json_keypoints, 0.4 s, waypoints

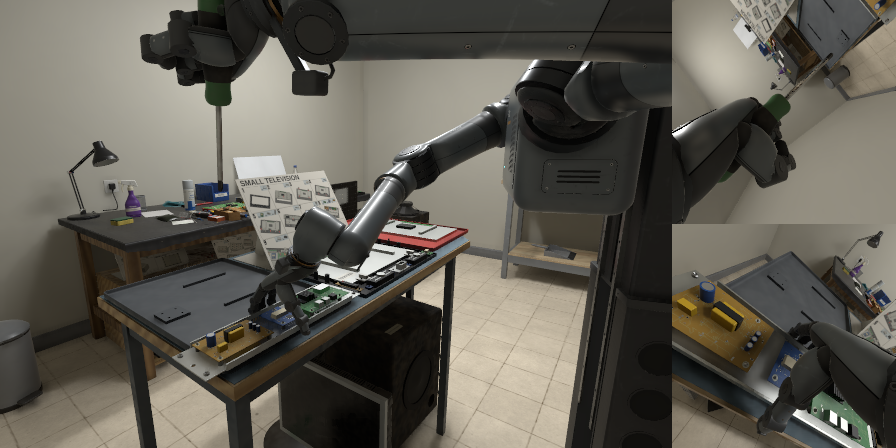R 541 204 19, -6 2 -100, 94 -33 -6, 96, tips 17 -21 118, 31 119 116, 6 118 119, -19 116 116. L 514 493 453, 88 45 -12, -44 89 13, 0, tips 23 -36 94, 25 -44 66, 6 -38 65, -13 -38 60. Base. Camera 202 795 370, 34 -92 -22, -94 -34 -1
{"right": {"points": [547.6, 201.0, 138.6, 486.0, 222.9, 22.4, 595.4, 185.0, 15.2], "thumb": [16.9, -21.0, 117.6], "index": [30.5, 119.3, 115.7], "middle": [5.6, 117.5, 119.4], "ring": [-18.9, 115.7, 116.2]}, "left": {"points": [408.0, 438.1, 467.8, 509.5, 501.4, 454.3, 518.3, 483.6, 451.6], "thumb": [22.9, -35.6, 93.6], "index": [24.9, -44.3, 65.9], "middle": [5.6, -38.1, 65.4], "ring": [-13.0, -37.9, 59.5]}, "base": [0.0, 0.0, 0.000]}

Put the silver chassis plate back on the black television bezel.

{"right": {"points": [545.8, 201.4, 138.2, 483.8, 223.2, 22.4, 593.0, 185.5, 14.7], "thumb": [16.8, -19.5, 118.2], "index": [30.5, 118.2, 116.4], "middle": [5.6, 110.1, 123.8], "ring": [-18.9, 116.7, 115.2]}, "left": {"points": [407.7, 438.3, 468.3, 509.2, 501.6, 454.5, 518.0, 483.8, 451.9], "thumb": [22.7, -36.1, 93.7], "index": [24.8, -45.1, 63.9], "middle": [5.6, -37.4, 59.6], "ring": [-13.3, -37.8, 59.5]}, "base": [0.0, -0.1, 0.000]}
